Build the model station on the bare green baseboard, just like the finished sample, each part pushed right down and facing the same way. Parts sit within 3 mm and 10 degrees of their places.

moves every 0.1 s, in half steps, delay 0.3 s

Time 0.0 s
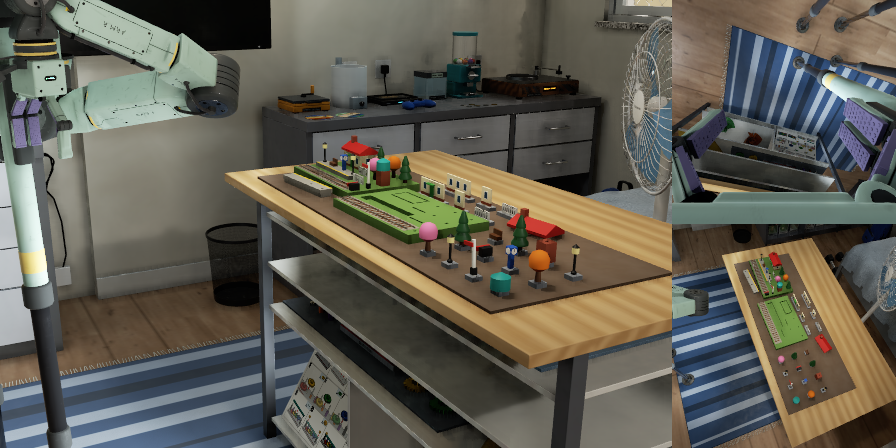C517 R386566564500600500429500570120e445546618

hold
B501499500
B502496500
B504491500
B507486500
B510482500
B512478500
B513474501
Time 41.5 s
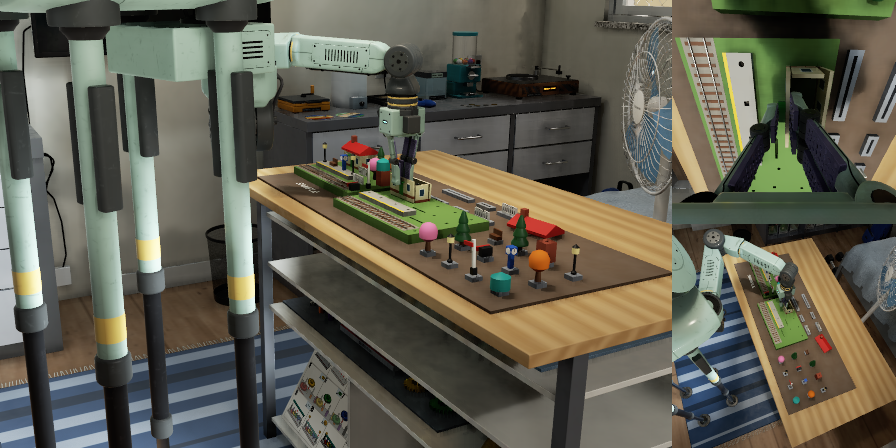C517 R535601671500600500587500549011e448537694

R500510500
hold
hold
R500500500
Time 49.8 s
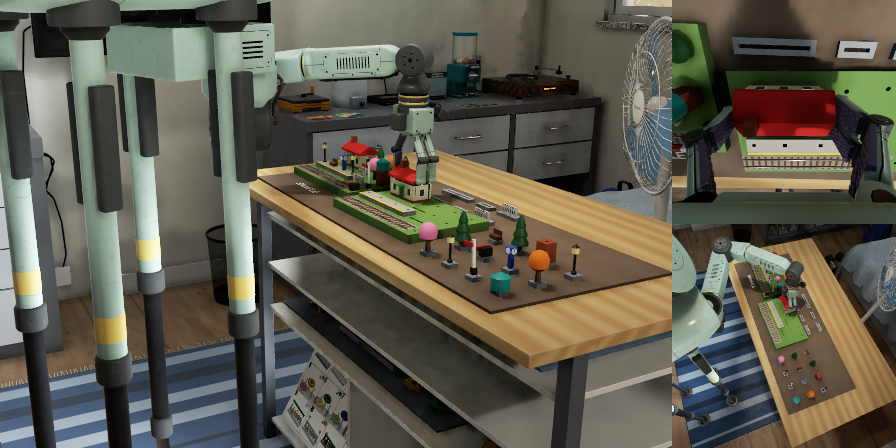C517 R541601674500600500548500412099e454548697

hold
hold
R500500500
hold
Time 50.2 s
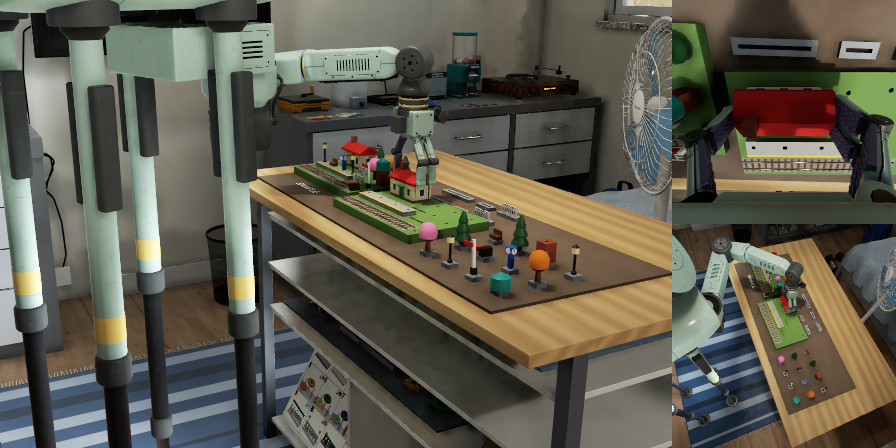C517 R541602674500600501548501412099e454548697

hold
hold
R500500500500500500514
R500500500500500500509
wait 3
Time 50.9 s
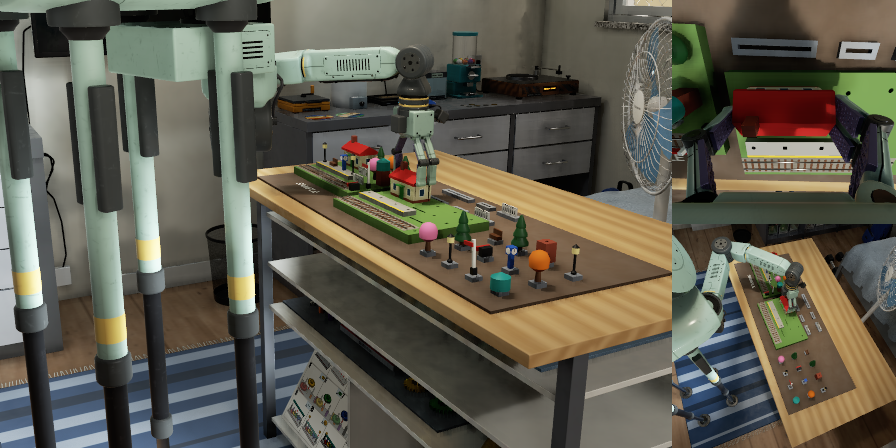C517 R541602674500600500548500412099e454548697

R500482500
R498458499
R499430497500502500500
R504412497500504500460
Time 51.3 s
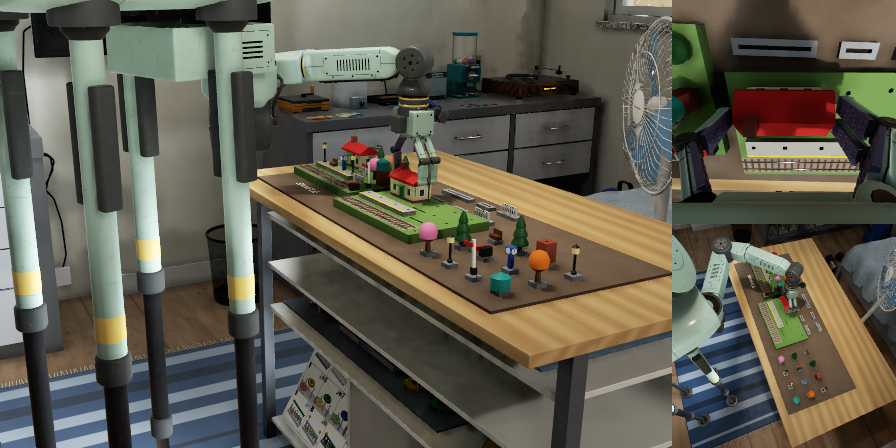C517 R541602674500600500548500412108e454548697

R529428487500526500460
R558462473500552500460e564466492
R580502464499572502460e584482492
R589524464500580500460e593504492
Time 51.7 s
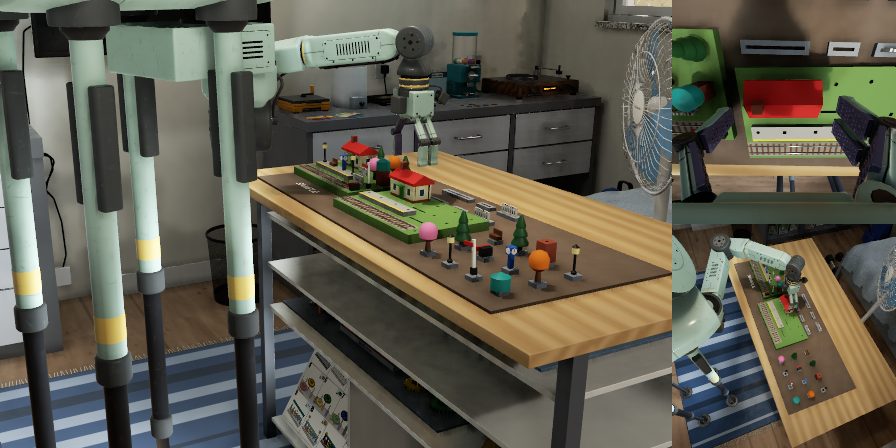C517 R541589674500600500547500412108e455542696

R596540460500586500460e600526491
R592548458501584498460e597536488
R594554455501586498460
R592554458501584498460
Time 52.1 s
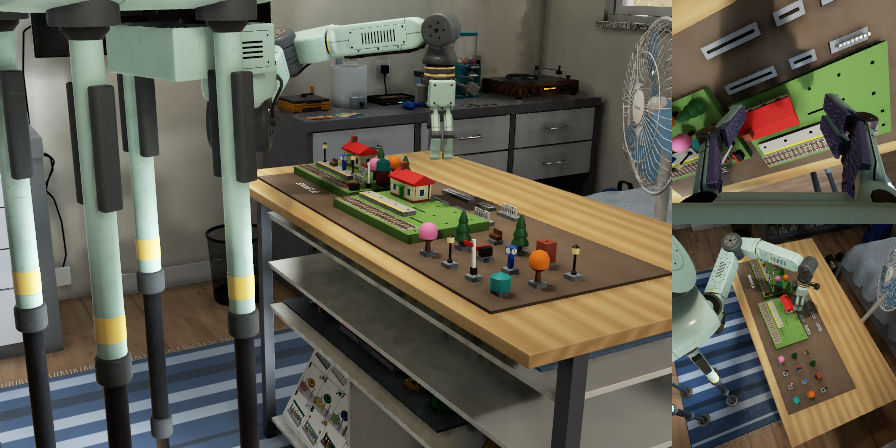C517 R556586668500600500502500400081e471539694

R593554457498584499462
R587550458498580499500
R570540467501564498500
R549526477502546496500
